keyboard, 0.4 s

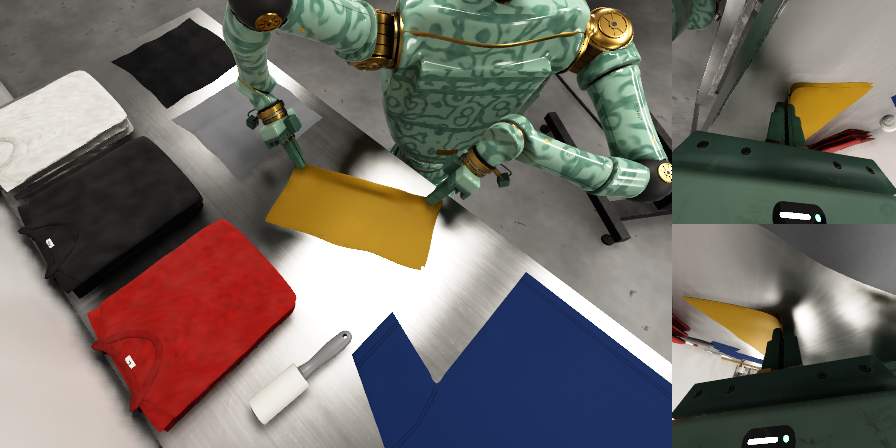R -90 696 530, 43 76 -48, 30 37 88, 3. L 232 696 422, -52 84 -16, -27 -34 -90, 2. Camera 727, 0 89 45, 100 0 0

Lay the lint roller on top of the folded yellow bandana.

R> z13 L> f1 z14
